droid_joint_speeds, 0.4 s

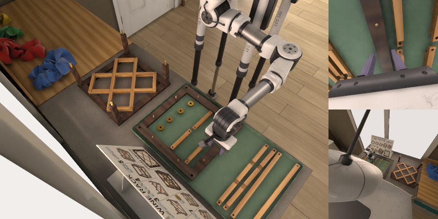R joints -92 88 92 97 92 88 -5, 624 367 35, 0 0 -100, 1 -100 0, 44. Torso joints 685. Base. Camera 1024 527 934, -35 -41 -84, -72 70 -4

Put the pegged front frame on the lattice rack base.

[0.01, -0.04, 0.05, -0.01, 0.05, -0.05, 0.00, 0.60, 0.000, 0.000, 0.000, 0.000]
